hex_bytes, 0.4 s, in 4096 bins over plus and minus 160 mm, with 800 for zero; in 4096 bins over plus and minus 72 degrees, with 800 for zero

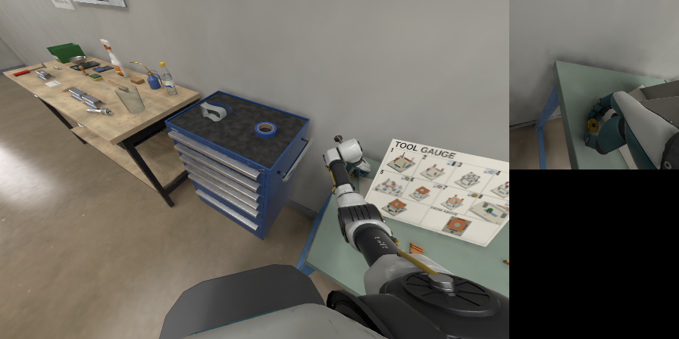R 467 637 526, 0 100 0, 98 -1 22, 29, tips 15 25 124, 24 68 126, 6 69 125, -10 40 66, -22 39 60. Base. Head -12 48. Camera 1502, 0 75 66, 100 0 0

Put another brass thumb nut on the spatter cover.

800800800800800800EBA8027F880280179E80280D7F8804800800800800800800800800800800800
